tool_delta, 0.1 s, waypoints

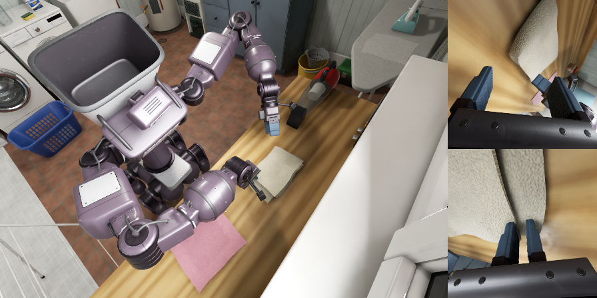R 26 796 395, 28 92 26, -69 38 -62, 14. L 125 735 574, 7 71 -70, 7 -71 -70, 80. Camera 820, -9 82 56, 99 11 0

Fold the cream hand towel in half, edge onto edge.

R499495493498501500538 L503500503500495505497
